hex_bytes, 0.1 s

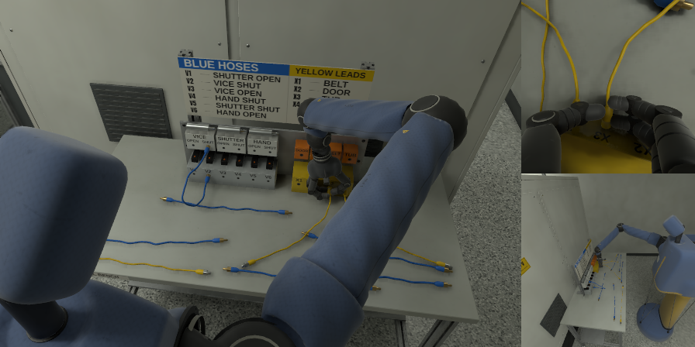R 244 1033 935, 25 97 -3, -97 25 7, 4, tips 0 -16 158, 15 8 160, -15 14 159. Base. Camera 1073, 0 71 71, 100 0 0

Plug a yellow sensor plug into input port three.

7E78017FD800800800FFF800800800800800800800800800800800800
